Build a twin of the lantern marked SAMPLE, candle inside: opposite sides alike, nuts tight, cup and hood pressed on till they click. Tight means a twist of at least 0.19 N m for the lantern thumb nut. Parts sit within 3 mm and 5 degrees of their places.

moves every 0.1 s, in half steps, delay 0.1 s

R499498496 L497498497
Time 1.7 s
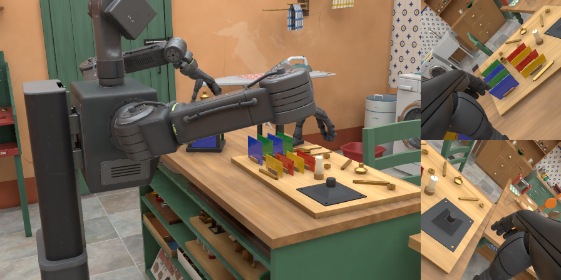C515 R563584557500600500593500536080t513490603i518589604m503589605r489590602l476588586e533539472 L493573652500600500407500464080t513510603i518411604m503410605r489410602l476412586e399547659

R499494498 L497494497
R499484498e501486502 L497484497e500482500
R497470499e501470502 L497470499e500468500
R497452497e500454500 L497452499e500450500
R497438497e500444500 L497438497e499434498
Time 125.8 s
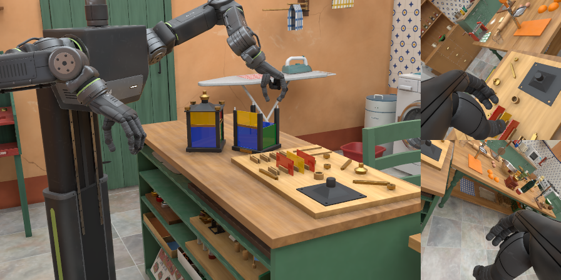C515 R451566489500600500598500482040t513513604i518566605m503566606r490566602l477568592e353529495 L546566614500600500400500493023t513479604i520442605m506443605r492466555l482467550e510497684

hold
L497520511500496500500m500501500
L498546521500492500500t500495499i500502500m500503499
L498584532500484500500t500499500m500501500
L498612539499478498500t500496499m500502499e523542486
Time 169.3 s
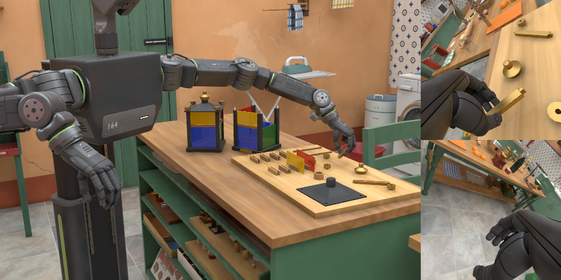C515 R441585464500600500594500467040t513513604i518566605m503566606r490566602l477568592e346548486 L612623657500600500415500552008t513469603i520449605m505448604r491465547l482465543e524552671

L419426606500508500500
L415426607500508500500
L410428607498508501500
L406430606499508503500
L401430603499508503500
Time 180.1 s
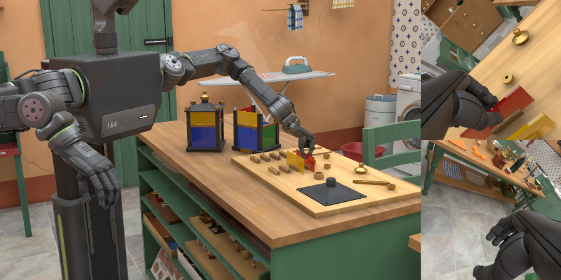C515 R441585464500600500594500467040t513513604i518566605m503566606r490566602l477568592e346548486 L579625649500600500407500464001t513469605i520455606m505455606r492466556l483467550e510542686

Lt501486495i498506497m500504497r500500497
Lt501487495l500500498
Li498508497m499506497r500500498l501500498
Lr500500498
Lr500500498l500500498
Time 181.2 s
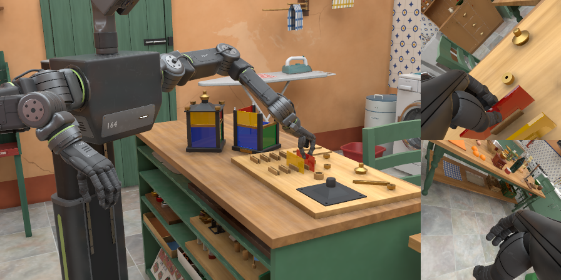C515 R441585464500600500594500467040t513513604i518566605m503566606r490566602l477568592e346548486 L579625649500600500407500464000t513467604i520455606m505455605r492466549l482467544e510542686

L496448499r500499499l500499499
L496446501
hold
L498480501
Lt502488496r499499499
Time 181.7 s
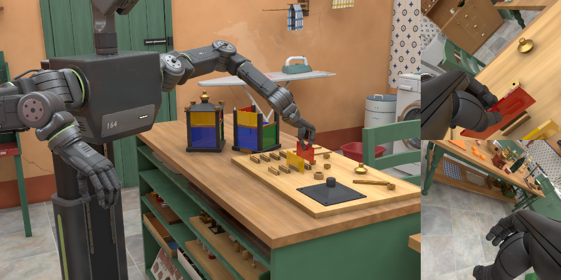C515 R441585464500600500594500467040t513513604i518566605m503566606r490566602l477568592e346548486 L579617649501600500407501464000t513467604i520456606m505455605r492466548l482465543e507539688

hold
hold
L496480527500504500500
L492458553500510500500
L488436586500526500500
L482420609501542502500
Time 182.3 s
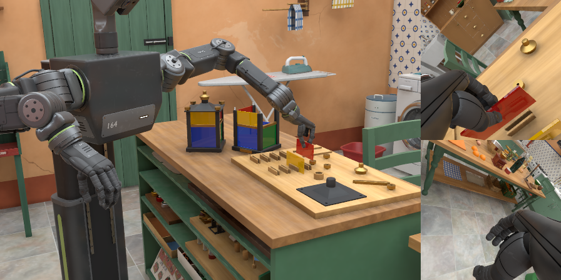C515 R441585464500600500594500467040t513513604i518566605m503566606r490566602l477568592e346548486 L579613654500600500406500467000t513467604i520456606m505455605r491465547l482465543e502533691

L473410624501554502500e404410527
L468402630500560500500e401410517
L465404633501562497500e398446522
L463406634501560496500
L459414633501562496500
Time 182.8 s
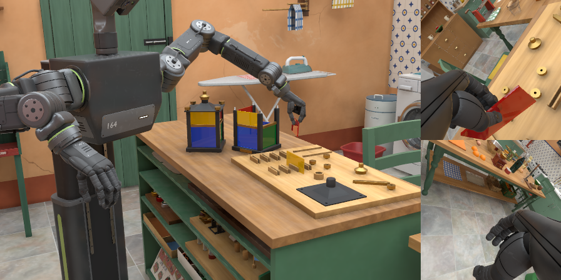C515 R441585464500600500594500467040t513513604i518566605m503566606r490566602l477568592e346548485 L573596679498600501400498504000t513467604i520456606m505455605r491465547l482465543e482520696

L452420631499566498500
L442426628497570499500
L433432626497572499500
L429448617497564499500
L431470604500552500500
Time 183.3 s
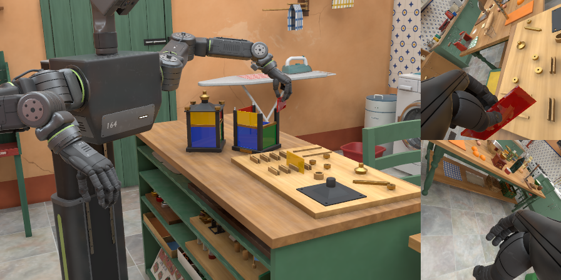C515 R441585465500600500594500467040t513513604i518566605m503566606r490566602l477568592e346548485 L562580706501600502412500547000t513467604i520456606m505455605r491465547l482465543e471534702

L446500574500536500500
L469526541
L486532515
L497522503m499506497r500499499
hold
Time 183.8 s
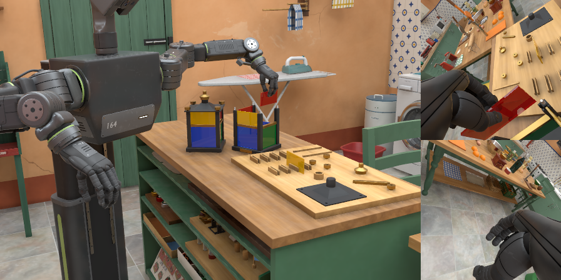C515 R441585465500600500594500467040t513513604i518566605m503566606r490566602l477568592e346548485 L554581717502600501423501564000t513467604i520456606m505455605r491465547l482465543e471539702

hold
hold
L497504497502500499500
L497512497
L497518497
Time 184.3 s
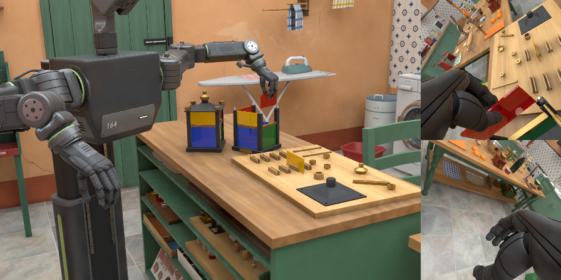C515 R441585464500600500594500467040t513513604i518566605m503566606r490566602l477568592e346548485 L554583717502600502423500564000t513467604i520456606m505455605r491464547l482465543e471539702

L497520497
L497514497
hold
hold
hold
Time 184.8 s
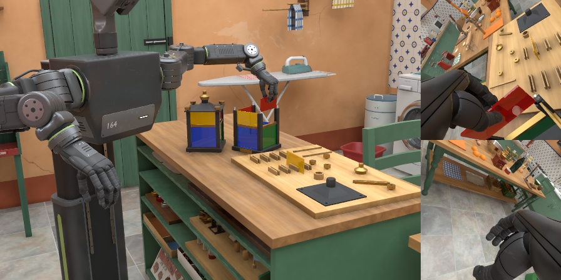C515 R441585464500600500594500467040t513513604i518566605m503566606r490566602l477568592e346548485 L554586717502600502423500564000t513467604i520456606m505455605r491464547l482465543e470540702

hold
L501500502502502499500
L501502504
L501506502
L500510500500502500500
L500514500
L500514500
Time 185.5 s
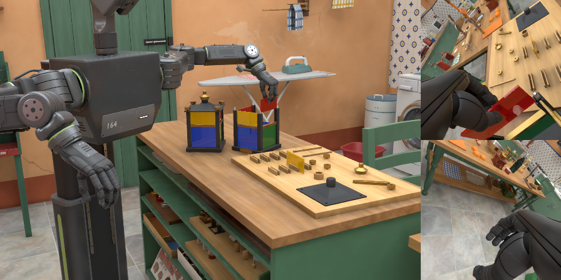C515 R441585464500600500594500467040t513513604i518566605m503566606r490566602l477568592e346548485 L554587717502600503424500565000t513467604i520456606m505455605r491464547l482465543e471541702

L500510500
hold
hold
hold
L496518499
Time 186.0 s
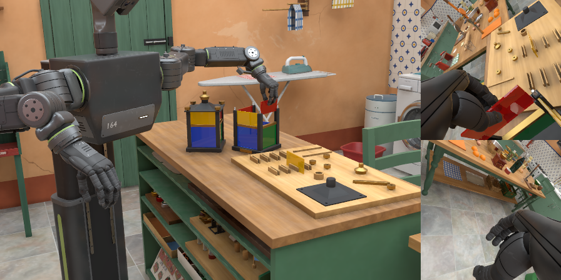C515 R441585464500600500594500467040t513513604i518566605m503566606r490566602l477568592e346548485 L555589717502600502424500565000t513467604i520456606m505455605r491464547l482465543e471542702

L494536500
L494552500
L496556499
L497550499
L497540499
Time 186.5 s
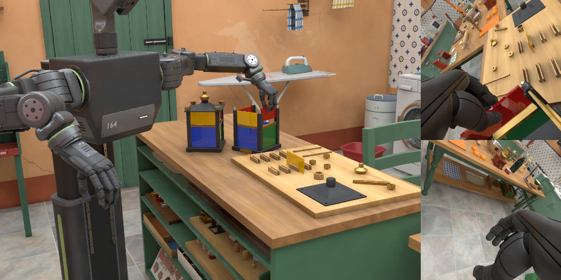C515 R441585464500600500594500467040t513513604i518566605m503566606r490566602l477568592e346548485 L554597717502600502424500565000t513468604i520456606m505455605r491464547l482465543e471545703

hold
hold
L498504501
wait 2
Lt502490497i499504499m500504498
L500500500t501497499i500501499m500501499
Lt500501500i500499500m500499500
